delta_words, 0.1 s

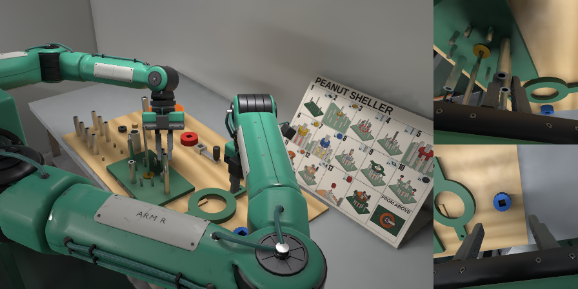R 72 574 677, 0 100 0, 62 0 -78, 70. L -137 633 918, 2 90 -44, 100 0 5, 16. Camera 723, 1 54 84, 100 -1 0

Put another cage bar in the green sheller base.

R right 0 L right 0 open 14
